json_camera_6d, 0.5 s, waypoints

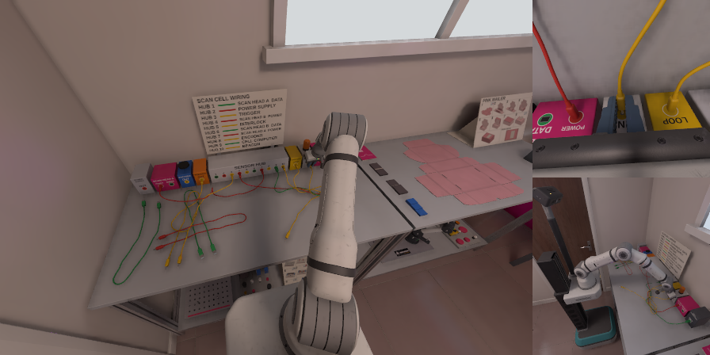R 242 -70 1042, -9 42 91, -97 16 -17, 11. Base. Camera 727, 0 -72 -70
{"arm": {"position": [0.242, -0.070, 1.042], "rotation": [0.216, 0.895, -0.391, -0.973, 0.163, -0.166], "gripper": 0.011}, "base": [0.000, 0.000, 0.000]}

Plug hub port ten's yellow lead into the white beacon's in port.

{"arm": {"position": [0.237, -0.084, 1.056], "rotation": [0.218, 0.895, -0.390, -0.972, 0.164, -0.167], "gripper": 0.000}, "base": [0.000, 0.000, 0.000]}
